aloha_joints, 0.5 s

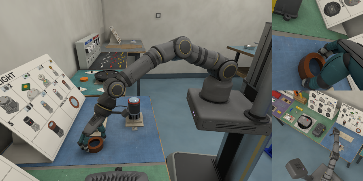R joints -18 60 24 59 -12 28 -17, 578 359 837, 1 0 -100, 65 76 0, 53, tips 13 7 105, 18 73 105, 3 73 105. Torso joints 505. Base. Camera 377 730 1256, 12 -88 -45, -99 -13 0
[-0.315, 1.052, 0.417, 1.030, -0.209, 0.495, -0.295, 0.65, 0.013, 0.007, 0.105, 0.018, 0.073, 0.105, 0.003, 0.073, 0.105, 0.505, 0.000, 0.000, 0.000]

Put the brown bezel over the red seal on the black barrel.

[-0.313, 1.003, 0.423, 1.033, -0.202, 0.540, -0.288, 0.47, 0.013, 0.019, 0.104, 0.018, 0.064, 0.105, 0.004, 0.067, 0.105, 0.505, 0.000, 0.000, 0.000]
